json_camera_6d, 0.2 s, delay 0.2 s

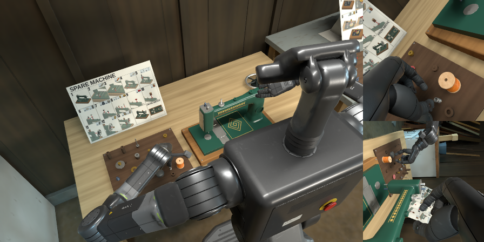R 321 -110 1072, -48 11 87, -79 37 -48, 10, tips 15 29 124, 15 64 125, 6 43 75, -10 40 66, -22 39 59. L -52 174 1154, 8 66 75, 3 75 -66, 8, tips 15 -30 125, 15 -63 125, 6 -44 75, -10 -40 66, -21 -39 60. Base. Camera 1036, -8 -66 -75
{"right": {"position": [0.321, -0.110, 1.072], "rotation": [0.371, 0.924, 0.093, -0.795, 0.368, -0.483], "gripper": 0.010, "thumb": [0.015, 0.029, 0.124], "index": [0.015, 0.064, 0.125], "middle": [0.006, 0.043, 0.075], "ring": [-0.010, 0.040, 0.066], "little": [-0.022, 0.039, 0.059]}, "left": {"position": [-0.052, 0.174, 1.154], "rotation": [0.996, -0.075, -0.046, 0.026, 0.751, -0.660], "gripper": 0.008, "thumb": [0.015, -0.030, 0.125], "index": [0.015, -0.063, 0.125], "middle": [0.006, -0.044, 0.075], "ring": [-0.010, -0.040, 0.066], "little": [-0.021, -0.039, 0.060]}, "base": [0.000, 0.000, 0.000]}

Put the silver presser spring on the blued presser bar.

{"right": {"position": [0.321, -0.110, 1.072], "rotation": [0.371, 0.924, 0.092, -0.795, 0.367, -0.483], "gripper": 0.010, "thumb": [0.015, 0.030, 0.124], "index": [0.015, 0.065, 0.126], "middle": [0.006, 0.043, 0.075], "ring": [-0.010, 0.040, 0.065], "little": [-0.022, 0.039, 0.059]}, "left": {"position": [-0.052, 0.189, 1.168], "rotation": [0.996, -0.075, -0.046, 0.026, 0.752, -0.659], "gripper": 0.009, "thumb": [0.015, -0.030, 0.125], "index": [0.015, -0.064, 0.125], "middle": [0.006, -0.043, 0.075], "ring": [-0.010, -0.040, 0.066], "little": [-0.021, -0.039, 0.060]}, "base": [0.000, 0.000, 0.000]}
